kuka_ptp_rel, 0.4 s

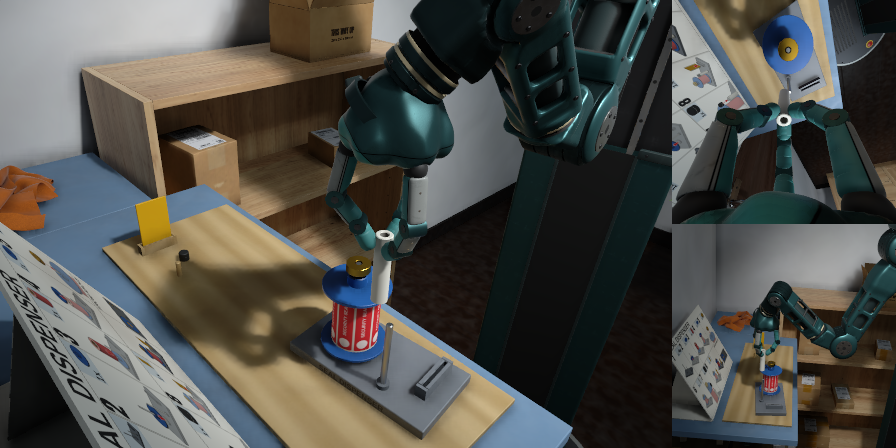R joints 7 16 117 -34 -105 -141, 451 -109 1080, 0 -1 -100, -44 90 0, 12, tips 0 -14 151, 12 7 151, -12 7 151. Torso joints 842. Camera 827 84 1344, -72 -48 -51, -57 82 4

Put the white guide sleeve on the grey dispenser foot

PTP_REL {A1 -1.29, A2 -1.28, A3 -1.15, A4 -0.34, A5 1.49, A6 2.21}
GRIP(0.0)
